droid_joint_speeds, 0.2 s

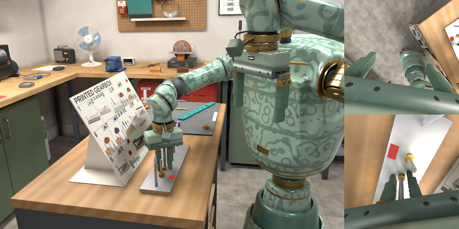R joints 84 9 -75 74 113 -120 20, 545 -26 27, 0 0 -100, 99 -14 0, 24. L joints 136 50 -102 90 164 -135 91, 486 305 295, 0 0 -100, 0 -100 0, 110. Torso joints 286. Base. Camera 932 771 490, -44 -84 -31, -88 47 -3

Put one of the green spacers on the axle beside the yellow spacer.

[0.20, 0.02, -0.01, 0.04, 0.28, -0.15, 0.14, 0.79, 0.00, 0.00, 0.00, 0.01, 0.00, 0.00, 0.00, 0.00, 0.000, 0.000, 0.000, 0.00]
